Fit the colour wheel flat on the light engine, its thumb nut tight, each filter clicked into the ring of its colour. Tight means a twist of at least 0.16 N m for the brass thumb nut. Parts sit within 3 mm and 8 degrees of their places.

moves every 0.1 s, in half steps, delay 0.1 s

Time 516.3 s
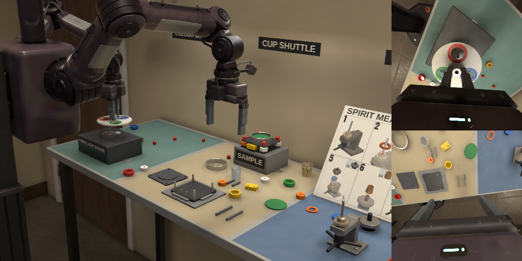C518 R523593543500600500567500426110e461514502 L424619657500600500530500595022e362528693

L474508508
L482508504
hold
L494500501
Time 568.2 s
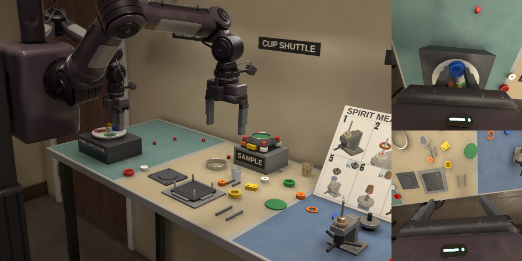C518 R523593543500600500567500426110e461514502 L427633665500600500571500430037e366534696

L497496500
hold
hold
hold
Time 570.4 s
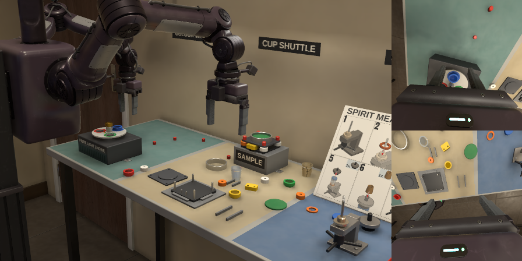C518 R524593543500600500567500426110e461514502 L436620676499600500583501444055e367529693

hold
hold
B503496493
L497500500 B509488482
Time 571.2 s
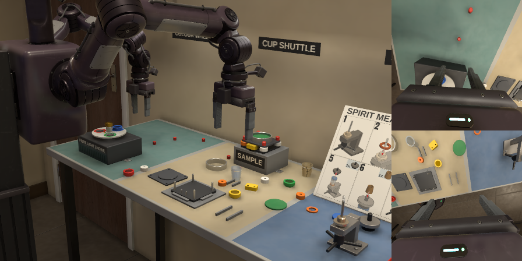C518 R531593525500600500559500419110e466514487 L459620666500600500576500435055e398529689

B531452431
L495496496501500498500 B533449428
B534448425
B534448425
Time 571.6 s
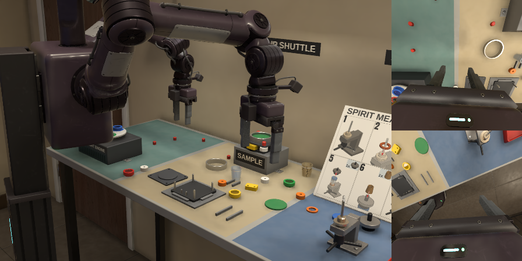C518 R543593479500600500538500407110e469514461 L506620634500600500558500419055e446529673

B533450427
B531453432
B528458439
B524463448
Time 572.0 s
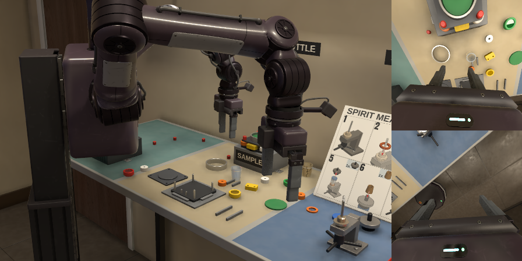C518 R544594443500600500520500402110e467514436 L536620601500600501542501409055e489529649

B520471458
B515479469
B509488481
hold
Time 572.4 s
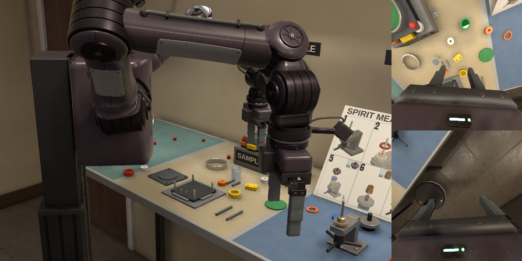C518 R540594420500600500508500400110e464514425 L552620578500600501531501405055e507529634

hold
hold
hold
hold
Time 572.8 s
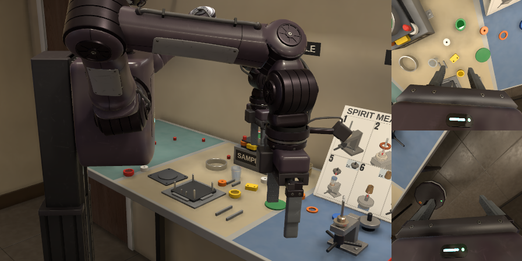C518 R539593420500600500508500400110e465514425 L552619579500600500531500405055e507529634

hold
hold
hold
hold
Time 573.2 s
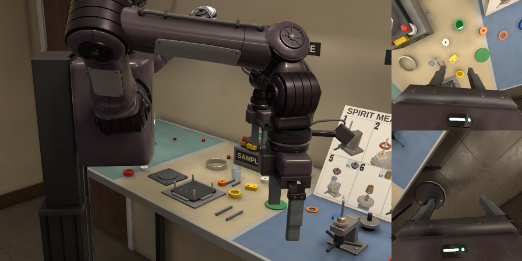C518 R540594419500600500507500400110e465514425 L552620577500600500531500405055e508529634

hold
L509508504
L524518511500498500500
L543530519500494500500
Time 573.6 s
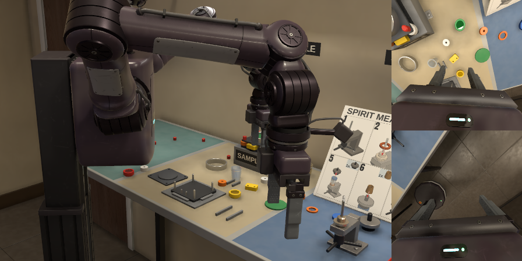C518 R540593420500600500507500400110e465514425 L554621578500600500531500405055e509530633

L558540526500494500500
L570550530500494500500
L576556532498492499500
L569554529500494497500
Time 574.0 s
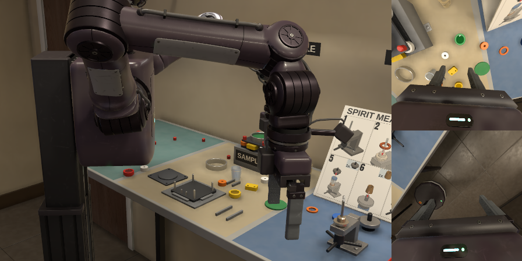C518 R540593420500600500507500400110e465514425 L568631583499600500535501406055e515537628

L554548525501496498500
L532538514
L514528508
L502514504
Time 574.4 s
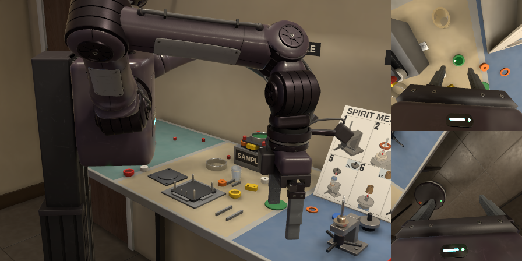C518 R540593419500600500507500400110e465514425 L578641587499600501538501407055e520543624

hold
hold
hold
L501510498
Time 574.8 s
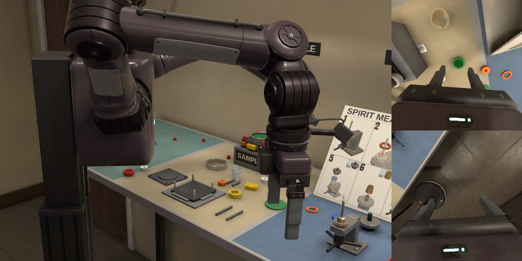C518 R540593420500600500507500400110e465514425 L579642587500600501538501407055e520543624

L502524497
L502538497e512518484
L501544498
L499540502
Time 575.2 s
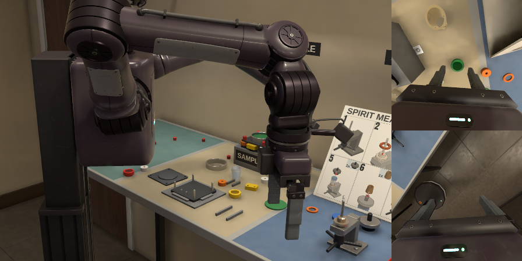C518 R540593419500600500507500400110e465514425 L580650586500600501538501407055e522547621

L499528502
L496512502
L496502502
hold
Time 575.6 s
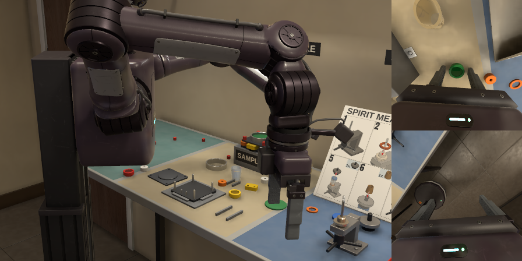C518 R540593420500600500507500400110e465514425 L580653586500600501538501407055e522549621

hold
L497498500500500500460
L499498502500500500460
L499498502498500499460
hold
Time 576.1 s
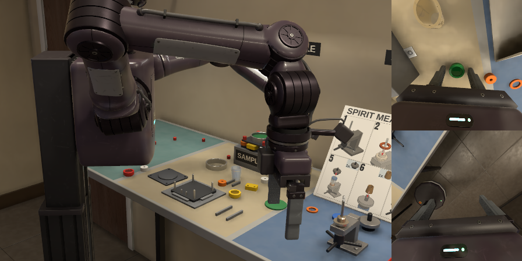C518 R540593419500600500507500400110e465514425 L580653586500600501538501407055e522549621

L496500502500500500500
L497498500500500500461
hold
hold
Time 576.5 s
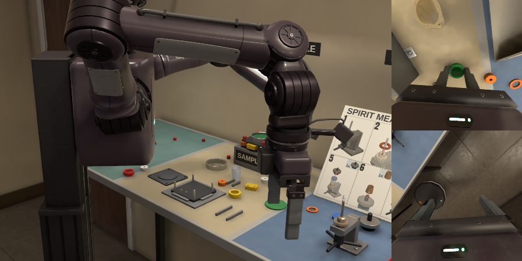C518 R540593419500600500507500400110e465514425 L580653586500600500538500407037e522549621

L498492503
L498476503
L496452502500498500500
L493428502
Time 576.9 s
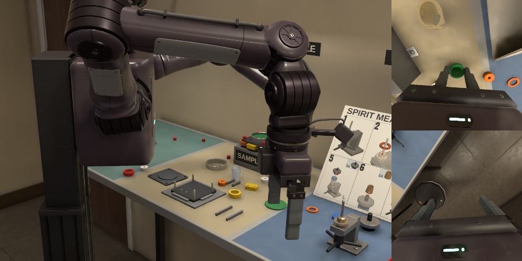C518 R540593420500600500507500400110e465514425 L580648586500600500538500408037e521546622

L476420512500490500500
L442426527500476500500
L419438539500468500500
L409446545499466502500
